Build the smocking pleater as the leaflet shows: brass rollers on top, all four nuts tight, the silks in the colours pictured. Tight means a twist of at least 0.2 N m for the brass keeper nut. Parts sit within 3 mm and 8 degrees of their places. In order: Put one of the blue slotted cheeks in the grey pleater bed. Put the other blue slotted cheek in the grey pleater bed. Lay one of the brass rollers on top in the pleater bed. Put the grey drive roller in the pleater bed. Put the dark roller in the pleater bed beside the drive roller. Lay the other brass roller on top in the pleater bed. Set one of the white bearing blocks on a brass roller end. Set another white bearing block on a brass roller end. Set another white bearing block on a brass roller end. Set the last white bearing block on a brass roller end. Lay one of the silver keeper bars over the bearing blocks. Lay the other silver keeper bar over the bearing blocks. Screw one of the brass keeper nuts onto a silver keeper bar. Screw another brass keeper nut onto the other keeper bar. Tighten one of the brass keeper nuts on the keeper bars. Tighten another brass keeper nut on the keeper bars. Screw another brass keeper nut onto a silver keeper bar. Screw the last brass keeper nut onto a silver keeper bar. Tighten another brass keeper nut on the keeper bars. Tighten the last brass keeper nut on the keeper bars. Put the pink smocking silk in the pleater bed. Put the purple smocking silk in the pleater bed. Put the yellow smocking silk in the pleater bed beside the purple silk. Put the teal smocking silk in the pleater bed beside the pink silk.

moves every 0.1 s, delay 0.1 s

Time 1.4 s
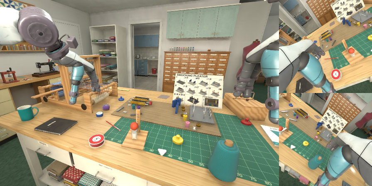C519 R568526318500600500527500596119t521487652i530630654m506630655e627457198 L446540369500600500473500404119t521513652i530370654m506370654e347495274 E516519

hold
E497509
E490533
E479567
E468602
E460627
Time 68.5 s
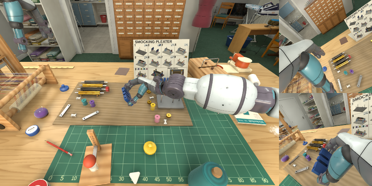C541 R486610373423561484477497597086t520505653i533611655m509611654e634565301 L410536364500600500500500400119t521514652i530370654m506370654e347477240 E500541

hold
L499500499
L497500499
L494500498
L491500497e497503494
R500499500 L489500496500500499500e496504492
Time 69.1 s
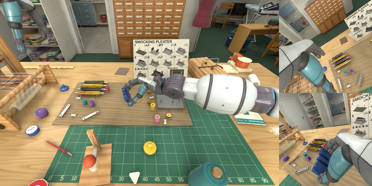C541 R486610373423561484477497597086t520505653i533611655m509611654e634565301 L409536364500600500500500400119t521514652i530370654m506370654e347478239 E500541

L488500496e495505491
L486501495500500499500e494507490
L484502495500500499500e493508488
L482503494500500498500e492510487
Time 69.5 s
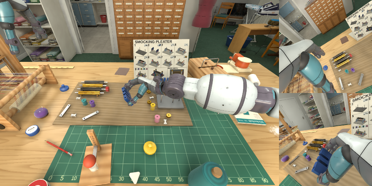C541 R486609373423561484477497597086t520505653i533611655m509611654e634565301 L404536362501600500500500400119t521514652i530370654m506370654e345480236 E500541

L481503493e491511486
L480504492500501498500e491513485
L480505492500501498500e491514485
L479506492500501498500e490517485
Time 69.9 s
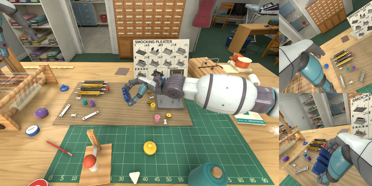C541 R486609373423561484477497597086t520505653i533611655m509611654e634565301 L397537359504600501499501400119t521514652i530370654m506370654e341484230 E500541

L480507491500501497500e490518485
L481509491500502497500e490519485
L482511491501503497500e490521486
L483512492501503497500e490523487
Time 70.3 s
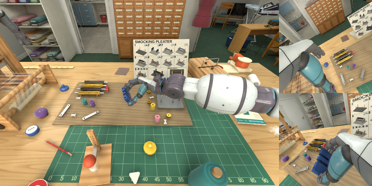C541 R486609373423561484477497597086t520505653i533611655m509611654e634565301 L389540356508600501497501400119t521514652i530370654m506370654e337492224 E500541

L485514492500503496500e490525488
L487515493500504496500e491526491
L490516494501505496500e491528492
L493517496501506496500e491530494
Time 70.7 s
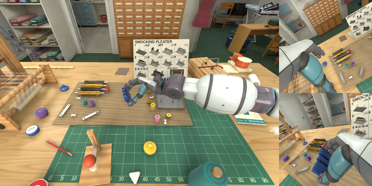C541 R486609373423561484477497597086t520505653i533611655m509611654e634565301 L383545353513599502492503400119t521514652i530370654m506370654e333502219 E500541

L496519497501506495500e492530497
L499519498501507495500e493530499
L503519499502508495500e493533500
L507520501502508495500e494534504
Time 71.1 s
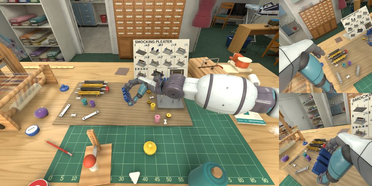C541 R486609373423561484477497597086t520505653i533611655m509611654e634565301 L381553352520598502484506401119t521514652i530370654m506370654e329515217 E500541

L511519503503509495500e495533506
L514519505503510496500e496532509
Rt501530498m501484499 L518517506503510496500e497532512
L521517507503511496500e498531517
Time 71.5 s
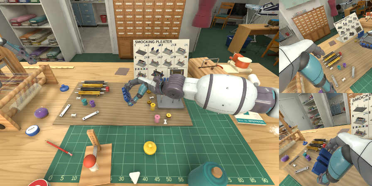C541 R486609373423561484477497597086t520505653i533611655m509611654e634565301 L386560353527596503472511405119t521514652i530370654m506370654e327528220 E500541

L524516508504511496500
L527514509504512497500
L530513509504512497500e502526524
L532511510504512497500e503522525
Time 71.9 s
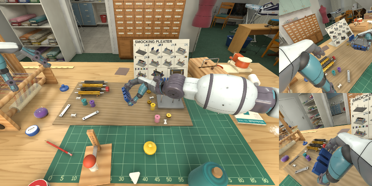C541 R486609373423561484477497597086t519505653i534611655m510611655e634565301 L394566355532595504460517410119t521514652i530370654m506370654e327539226 E500541

L533508511505512498500e504517525
L535508510505513498500e505516527
R501499500500500501500t503530498 L536506509505513498500e506513528
L537504509505512499500e506511527
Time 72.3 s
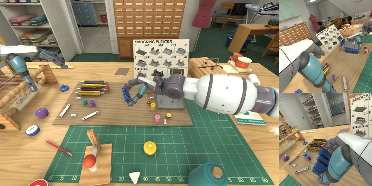C541 R486609373423561484477497597086t519505653i534611655m510611655e634565301 L409571360535593504444524421119t521514652i530370654m506370654e329548237 E500541

L537503509506512499500e507511527
R500498500 L537501508506512500500e508507528
L536501506505512500500e508505527
Rt504530498m499484498 L535500506505512500500e508501527
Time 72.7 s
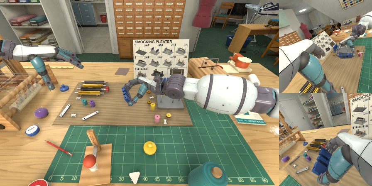C541 R486609373422561484477496597086t519505653i534611655m510611655e634565301 L424572364537593504431530434119t521514652i530370654m506370654e332552248 E500541

L534499505505511500500e508500525
L533498504505510501500e509498525
L531498503505510501500e509497524
Rt503529498m500485498 L529498503505510501500e509496523
